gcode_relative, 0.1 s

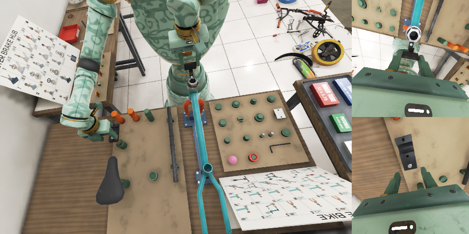R 490 -389 158, 3 0 -100, -1 100 0, 54. L 337 0 357, 0 0 -100, 1 -100 0, 43. Base. Camera 746 -36 787, -44 -7 -90, 10 99 -13

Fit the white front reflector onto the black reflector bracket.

T2 G91 G1 X-2.6 Y0.3 Z-3.2 A-0.1 B0.2 C-0.3 S32.8
